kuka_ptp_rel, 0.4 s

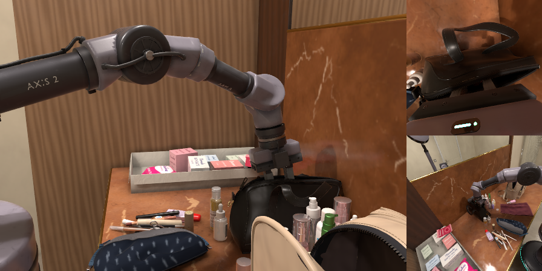R joints -23 68 45 -30 68 100, 672 222 90, 21 -9 -97, 98 -2 21, 33. Torso joints 120. Camera 325 -524 443, 19 95 -23, 98 -20 0

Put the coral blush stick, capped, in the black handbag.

PTP_REL {A1 0.44, A2 1.23, A3 -0.06, A4 2.29, A5 0.35, A6 -1.14}
GRIP(23.5)
